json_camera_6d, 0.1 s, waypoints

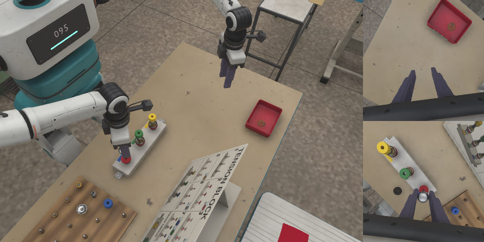R -179 89 923, -4 56 82, 21 81 -55, 31. L 161 -153 1062, -3 56 83, 21 81 -54, 44. Base. Camera 915, 3 -56 -83
{"right": {"position": [-0.179, 0.089, 0.923], "rotation": [0.977, -0.154, 0.150, 0.211, 0.811, -0.546], "gripper": 0.031}, "left": {"position": [0.161, -0.153, 1.062], "rotation": [0.978, -0.154, 0.143, 0.207, 0.813, -0.545], "gripper": 0.044}, "base": [0.000, 0.000, 0.000]}

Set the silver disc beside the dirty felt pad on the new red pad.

{"right": {"position": [-0.178, 0.096, 0.930], "rotation": [0.974, -0.165, 0.156, 0.224, 0.809, -0.544], "gripper": 0.026}, "left": {"position": [0.161, -0.153, 1.062], "rotation": [0.978, -0.154, 0.143, 0.207, 0.813, -0.545], "gripper": 0.044}, "base": [-0.001, 0.000, 0.000]}
